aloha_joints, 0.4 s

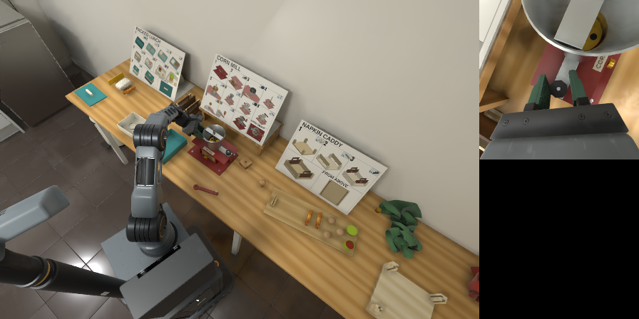R joints 39 50 78 -49 66 -59, 399 -440 100, -47 -50 -73, -73 69 0, 34. Torso joints 530. Base. Camera -312 -67 1121, 39 -36 -85, -61 -79 5
[0.681, 0.874, 1.363, -0.848, 1.148, -1.033, 0.36, 0.530, 0.000, 0.000, 0.000]

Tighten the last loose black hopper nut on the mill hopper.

[0.703, 0.906, 1.310, -0.847, 1.154, -1.064, 0.36, 0.530, 0.000, 0.000, -0.001]
